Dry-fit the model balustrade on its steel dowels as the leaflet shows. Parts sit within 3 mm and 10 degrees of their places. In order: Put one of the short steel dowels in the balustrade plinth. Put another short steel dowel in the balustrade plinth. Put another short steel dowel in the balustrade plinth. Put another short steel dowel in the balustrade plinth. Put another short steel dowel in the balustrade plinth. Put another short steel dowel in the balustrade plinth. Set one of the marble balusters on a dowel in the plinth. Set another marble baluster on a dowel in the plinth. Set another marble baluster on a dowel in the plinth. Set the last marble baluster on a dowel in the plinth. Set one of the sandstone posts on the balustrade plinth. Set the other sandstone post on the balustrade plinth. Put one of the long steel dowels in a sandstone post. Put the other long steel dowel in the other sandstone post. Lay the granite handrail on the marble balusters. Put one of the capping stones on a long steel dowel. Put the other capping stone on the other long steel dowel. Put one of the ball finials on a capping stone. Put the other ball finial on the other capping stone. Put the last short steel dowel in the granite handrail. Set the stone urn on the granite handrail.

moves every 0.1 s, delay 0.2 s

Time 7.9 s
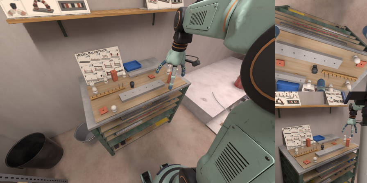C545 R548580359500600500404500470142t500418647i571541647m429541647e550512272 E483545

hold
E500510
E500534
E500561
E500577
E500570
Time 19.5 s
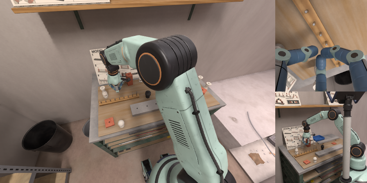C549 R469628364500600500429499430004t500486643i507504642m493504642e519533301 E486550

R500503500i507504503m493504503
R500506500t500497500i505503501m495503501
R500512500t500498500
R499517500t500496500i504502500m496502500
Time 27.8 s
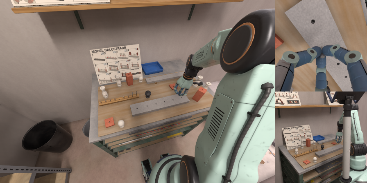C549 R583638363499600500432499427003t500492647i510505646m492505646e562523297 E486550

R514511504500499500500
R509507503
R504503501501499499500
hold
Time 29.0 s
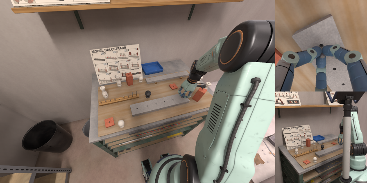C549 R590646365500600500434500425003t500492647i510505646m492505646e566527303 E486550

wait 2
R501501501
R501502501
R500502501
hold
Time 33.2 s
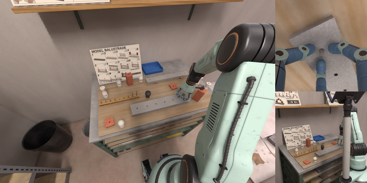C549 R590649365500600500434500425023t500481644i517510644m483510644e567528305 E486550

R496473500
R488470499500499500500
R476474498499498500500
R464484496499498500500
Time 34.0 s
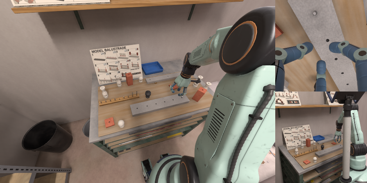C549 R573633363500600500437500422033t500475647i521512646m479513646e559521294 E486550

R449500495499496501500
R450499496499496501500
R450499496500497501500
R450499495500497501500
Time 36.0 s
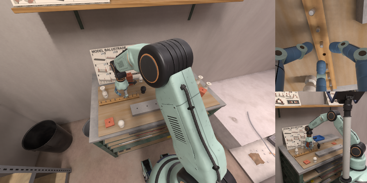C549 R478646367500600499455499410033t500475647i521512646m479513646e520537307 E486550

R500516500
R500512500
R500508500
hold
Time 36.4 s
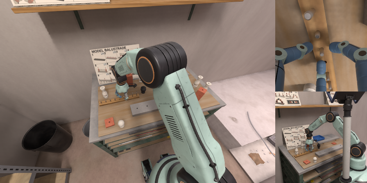C549 R478652367500600499455499411033t500475647i521512646m479513646e519540308 E486550

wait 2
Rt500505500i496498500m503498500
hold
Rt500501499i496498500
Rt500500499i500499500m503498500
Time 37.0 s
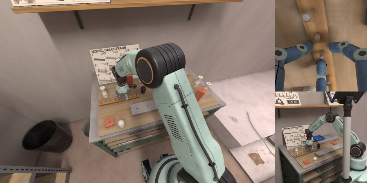C549 R478653367500600500455499411031t500476647i520512646m479512646e518541309 E486550

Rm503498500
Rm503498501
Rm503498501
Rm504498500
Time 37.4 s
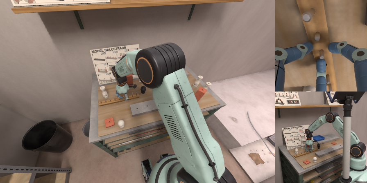C549 R478653367500600500455499410028t500476647i520511647m483510646e518541309 E486550

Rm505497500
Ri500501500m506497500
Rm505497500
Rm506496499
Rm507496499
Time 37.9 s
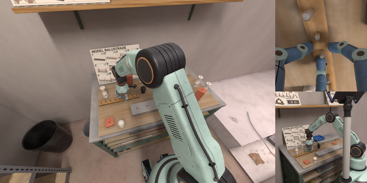C549 R478653367499600500455499411026t500476647i520511647m486508648e518540309 E486550

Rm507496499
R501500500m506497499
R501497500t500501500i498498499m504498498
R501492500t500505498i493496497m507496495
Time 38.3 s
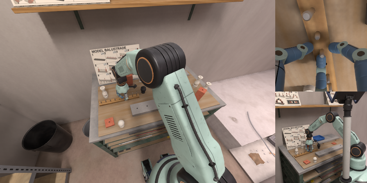C549 R478653367499600500455499411023t500476647i520512647m490506648e518540309 E486550

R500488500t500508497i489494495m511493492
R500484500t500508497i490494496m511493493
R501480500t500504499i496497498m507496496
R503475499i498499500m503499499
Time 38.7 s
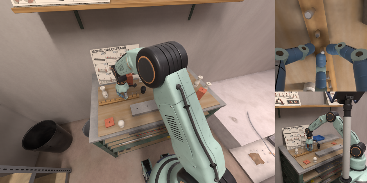C549 R478649367499600500455499411008t500482644i512507644m496501644e519538307 E486550

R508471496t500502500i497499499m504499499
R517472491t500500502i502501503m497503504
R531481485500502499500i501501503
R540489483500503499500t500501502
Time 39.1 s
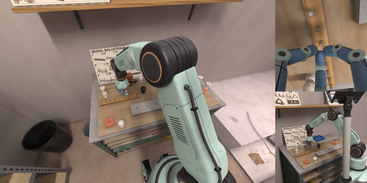C549 R479640366499600500455500410004t500484644i511506643m500499643e522534304 E486550

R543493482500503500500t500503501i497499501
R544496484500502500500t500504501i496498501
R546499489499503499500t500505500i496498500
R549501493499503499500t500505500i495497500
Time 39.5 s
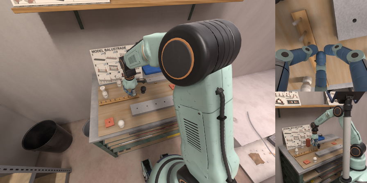C549 R495634359499600500452500412005t500485646i512507647m497502646e532524295 E486550

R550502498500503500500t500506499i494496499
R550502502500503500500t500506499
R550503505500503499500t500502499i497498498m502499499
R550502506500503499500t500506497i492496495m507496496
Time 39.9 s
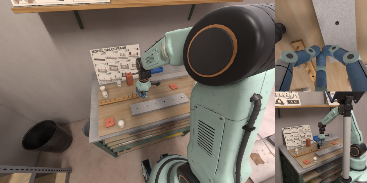C549 R518634356499600500448500414000t500490647i508505648m495503647e542519290 E486550

R549501505500504499500t500509495i488493492m511493493
R550501504500504499500t500510495i487493492m512493492
R551501503500503499500
R549502503500503499500
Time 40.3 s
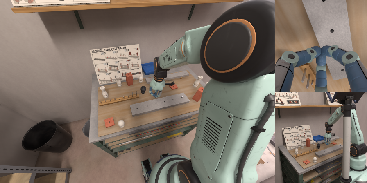C549 R540634358499600500444500417000t500492647i507503647m496503647e549518290 E486550

R547503503500503499500
R544504503500503499500
R538506503500503499500
R529510502
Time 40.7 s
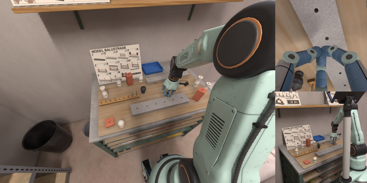C549 R559635359499600500441500420000t500492647i507503647m496503647e554519291 E486550

R517514501
R508516501
R503515501
R500513501
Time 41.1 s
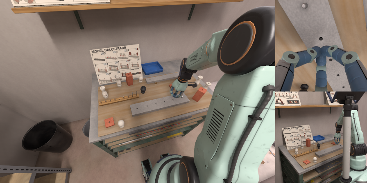C549 R572640360499600500438500421000t500492647i507503647m496503647e558521296 E486550

R500510500
R500507499
R500503500
hold
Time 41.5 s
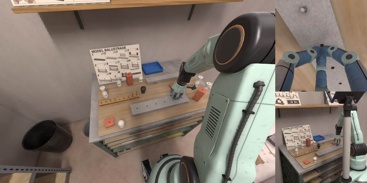C549 R573646360500600500438500421000t500492647i507503647m496503647e559523298 E486550

hold
R500496500
R499490499
R499482499
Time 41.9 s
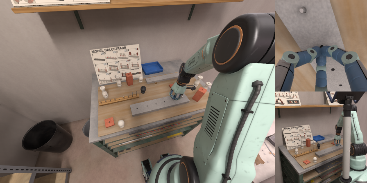C549 R573646360500600500438500421000t500492647i507503647m496503647e559523299 E486550

R497477499i488494493m511493493
R487475499t500506497i491496495m508495495
R474478497499499500500t500500499i498500498m500500498
R462486497499498500500t500496500i503503500m494503500
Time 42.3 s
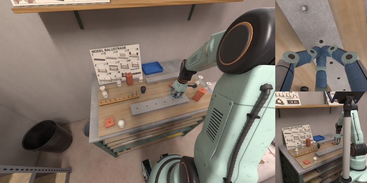C549 R572639360500600500438500421000t500492647i507503647m496503647e558520294 E486550

R453495498500497500500t500495500i504503500m494503500
R449500497500497501500t500495500i505503500m493504500
R448500496500497501500t500495500i505503500m494503500
R449501496500497501500t500495500i504503500m495503500
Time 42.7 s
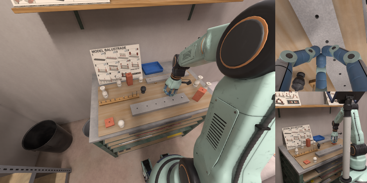C549 R557633359501600500441500420005t500489647i509505647m492505646e553518289 E486550

R448501495500497501500t500495500i505503500m495503500
R448501495500497501500t500496500
R449500495500497501500t500495500i505503500m495503500
R449500497499497501500
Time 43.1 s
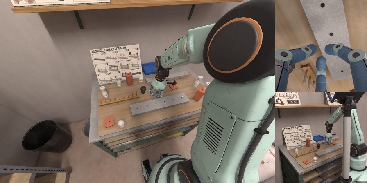C549 R534633357500600500444500417018t500483647i514508647m485508646e546518289 E486550

R449502499499497501500t500496500i504502500m496502500
R449504504500497501500
R450504508500497501500
R451505512500496501500
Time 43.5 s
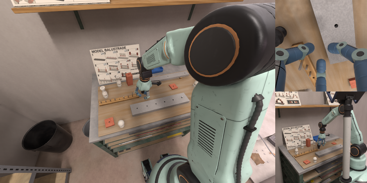C549 R512633356500600500448500414028t500478647i519511647m481511646e539520291 E486550

R453507515500496500500
R456510518500497501500
R461512518500497501500
R472518514
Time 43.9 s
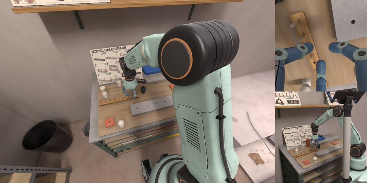C549 R491635361501600499453500412032t500476647i521512647m479512646e529527298 E486550

R483522508501499501500
R492522504
R498519501
R500518501
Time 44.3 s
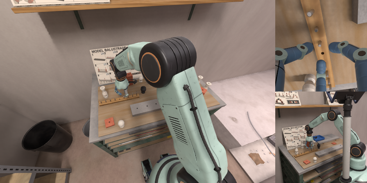C549 R478643366500600499455500410032t500476647i521512647m479512646e521536305 E486550

R501517500
R500514500
R500510499
R500505499
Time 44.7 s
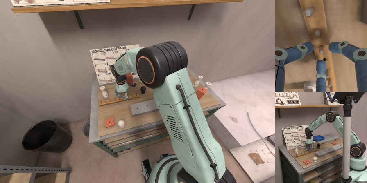C549 R477651367500600500455500410032t500476647i521512647m479512646e519539308 E486550

hold
R500501500
hold
Rt500505500i496498500m503498500
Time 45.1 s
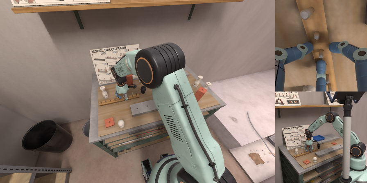C549 R477653367500600500456500410032t500476646i521512647m479512646e518540309 E486550

hold
Ri496498500m503498500
Rt500506500i500499500m504498501
Rt500505500
Rt500505500m504498500
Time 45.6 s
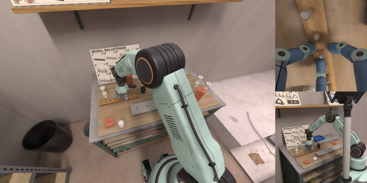C549 R477653367500600500456500410025t500481647i519511647m483510646e518540309 E486550

Rt500506500m505497500
Rt500505500m505497500
Rt500505500m505497500
Rt500506499m506497499
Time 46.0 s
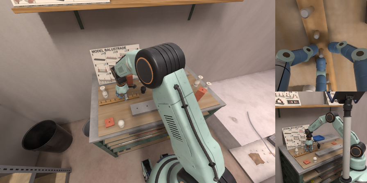C549 R477653367499600500455500410019t500487647i520510647m485508648e518540309 E486550

Rt500506500i499501500m507496499
Rt500500499m507496499
Rt500499499m507496498
Rt500499499m507496498
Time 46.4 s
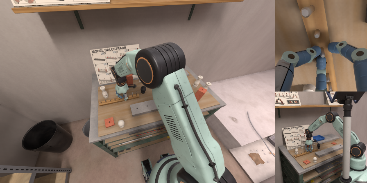C549 R477653367499600500455500410013t500491647i519511647m489507648e518540309 E486550

Rm507496499
Ri499499500m503498499
Rt500505498i493496497m506496496
Rt500509495i488493494m511494492
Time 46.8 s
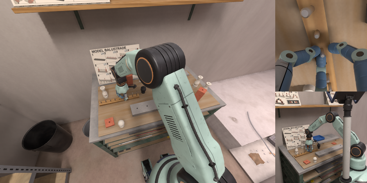C549 R477653367499600500455500410012t500490647i519511647m492505648e518540309 E486550

Rt500511494i487492493m514492490
Rm512493492
hold
hold
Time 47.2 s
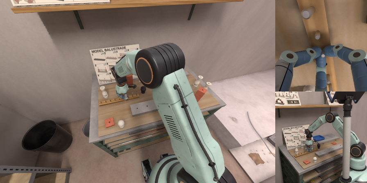C549 R477654367500600500456500410002t500492645i511507644m494503645e518541309 E486550

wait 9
Ri493494496m511494493
hold
hold
R501497499
R501494499m510493494
R501490499
R501488499
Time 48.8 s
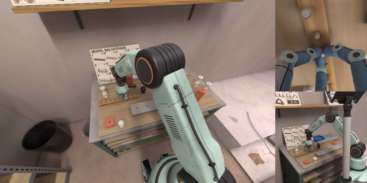C549 R477653367500600500456500410003t500492645i511507644m494503645e518540309 E486550

R500489499t500506497i496497498m506496497
R499490500m505499497
R500491500t500506497i495496497
R500493501m506498497
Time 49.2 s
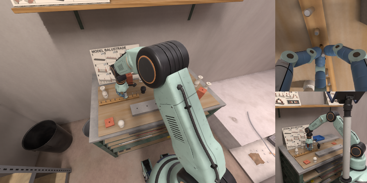C549 R477648367500600500455500410002t500492645i512507644m495501645e519538307 E486550

R500496501
Ri494495496
hold
hold
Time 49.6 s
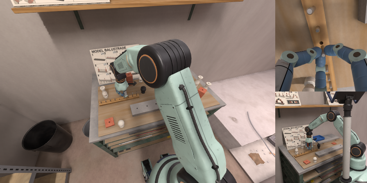C549 R477646367500600500455500410002t500493645i513507644m495502645e520537306 E486550

R500496499
R501491497
R503484495
R507478494
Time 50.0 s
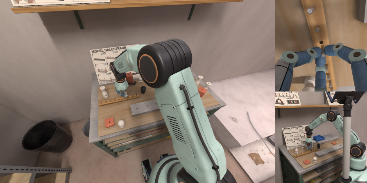C549 R477644366500600500455500410002t500493645i513507644m495502645e520536305 E486550

R517478490i493495496m506499497
R529481486500501500500
R540487483500503500500
R546493483499503499500t500507497i492495496
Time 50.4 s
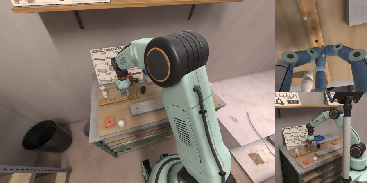C549 R485635362499600500455500411002t500493645i513507644m495502645e526529299 E486550

R548497486499503499500
R548499491500503499500t500507496i491494495m508498496
R550502496500503499500t500508495i490493494m509497495
R552503501499503500500
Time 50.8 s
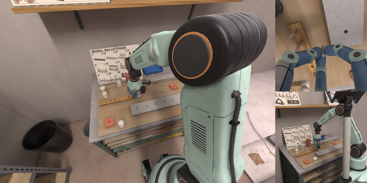C549 R502633356500600500451500413002t500493645i513507644m495502645e534522293 E486550

R551503504499503500500i489493494
R551504504500504499500
R550503505500504499500
R550502506500503499500
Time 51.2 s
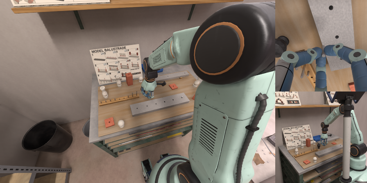C549 R524635357499600500447499415002t500494645i513507644m495502645e542519290 E486550

R551503506500503499500
R551503505500503499500
R551502505500503499500
R550501505500503499500
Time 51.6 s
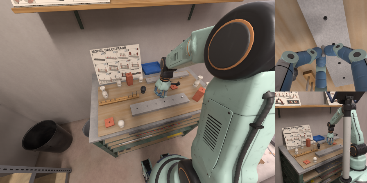C549 R547636359499600499443499418002t500494645i512507644m495502645e549519291 E486550

R543503504500503499500
R535506503500503499500
R523511502
R512515501501501499500
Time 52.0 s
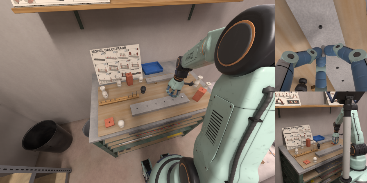C549 R568637361499600499439499421002t500494645i512507644m495502645e557520294 E486550

R504516500
R501514500t500507496i489493493m508498496
R500511499
R500509499
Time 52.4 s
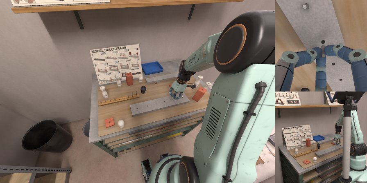C549 R572643361500600500438500422002t500494645i512507644m495502645e558522297 E486550

R500505500
hold
R500500500t501504498i493496496m505499498
hold
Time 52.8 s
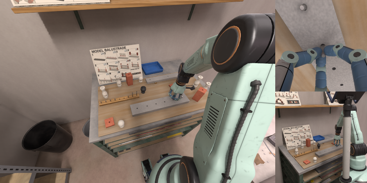C549 R572646361500600500438500421001t500494645i512507644m495503645e559524299 E486550

hold
R500501501
R500503501
R500504501
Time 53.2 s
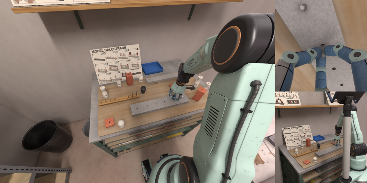C549 R572646361500600500438500422002t500493645i512507644m495503646e559523299 E486550

R500505500
R500505499
R500504499
R500504500
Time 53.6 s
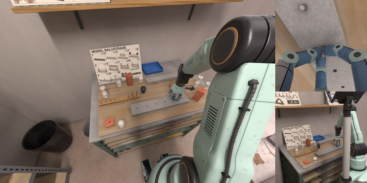C549 R572648361500600500438500422002t500493645i512507644m495503646e559524300 E486550

R500504500
hold
hold
Rt500504498i494496497m504500498
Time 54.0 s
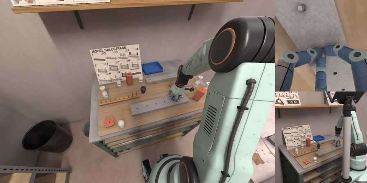C549 R572650361500600500438500422002t500493645i512507644m495503646e559525301 E486550

Rt500501499i498499499m502500499
Rt500499500i501501500m499501500
Rt500497500i503502500m497502500
Rt500495500i504502500m495503500
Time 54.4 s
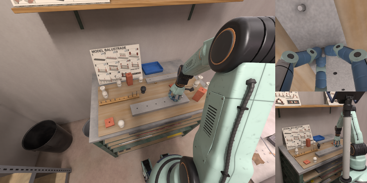C549 R572650361500600500438500422004t500492645i513508644m494503646e559525301 E486550

Rt500485500i513507501m484510500
Rt500486501i510506502m486508501
Rt500488501i505503502m490506501
Rt500493501i498499501
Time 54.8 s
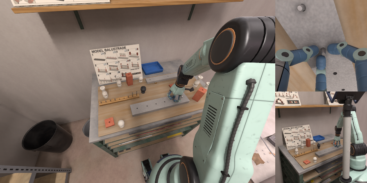C549 R572650361500600500438500422022t500483645i521512645m486508645e559525301 E486550

Rt500498501i501500501m499501501
Rt500505499i496497498m506497498
Rt500511497i491494496m511494495
Rt500512496i488493495m513493494
